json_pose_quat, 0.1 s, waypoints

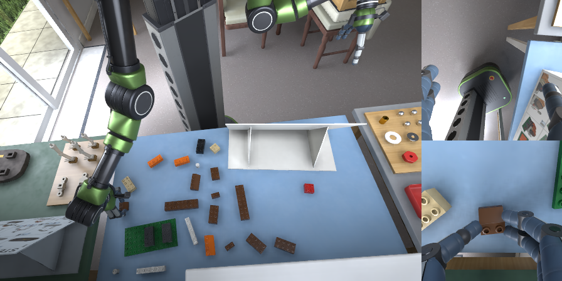R 194 -581 24, 0 0 -100, 88 -48 0, 25, tips 0 -21 144, 12 21 146, -12 22 147. L 328 441 252, 0 0 -100, 82 -58 0, 126, tips 0 75 145, 12 -74 147, -12 -74 147. Base. Camera 634 -374 863, -46 24 -86, 60 79 -10
{"right": {"position": [0.194, -0.581, 0.024], "rotation": [0.000, -0.859, -0.512, -0.001], "gripper": 0.025, "thumb": [0.000, -0.021, 0.144], "index": [0.012, 0.021, 0.146], "middle": [-0.012, 0.022, 0.147]}, "left": {"position": [0.328, 0.441, 0.252], "rotation": [0.000, 0.888, 0.460, 0.000], "gripper": 0.126, "thumb": [0.000, 0.075, 0.145], "index": [0.012, -0.074, 0.147], "middle": [-0.012, -0.074, 0.147]}, "base": [0.000, 0.000, 0.000]}

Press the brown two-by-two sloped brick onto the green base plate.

{"right": {"position": [0.194, -0.581, 0.029], "rotation": [-0.014, -0.859, -0.512, 0.003], "gripper": 0.010, "thumb": [0.000, 0.004, 0.132], "index": [0.012, -0.001, 0.138], "middle": [-0.012, -0.002, 0.138]}}
